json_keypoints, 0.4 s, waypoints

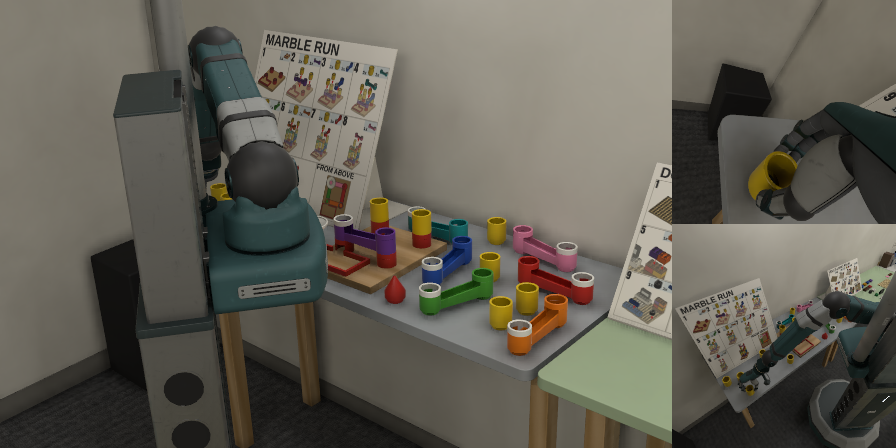R -71 675 47, -17 1 -98, 7 100 0, 38, tips 15 19 124, 21 72 126, 4 73 125. Base. Camera -5 -1346 855, 12 91 -40, 99 -16 -6
{"arm": {"points": [-49.9, 673.9, 164.9, -72.7, 646.3, 46.7, -68.6, 704.5, 46.7], "thumb": [14.8, 19.3, 124.3], "index": [21.3, 72.4, 125.5], "middle": [4.1, 72.9, 124.9]}, "base": [0.0, 0.0, 0.000]}

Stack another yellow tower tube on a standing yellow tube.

{"arm": {"points": [-37.9, 668.2, 186.0, -60.4, 649.9, 67.9, -56.9, 690.1, 67.8], "thumb": [16.0, 32.5, 121.6], "index": [20.9, 63.0, 123.3], "middle": [4.1, 68.9, 123.9]}, "base": [-0.1, 0.0, 0.000]}
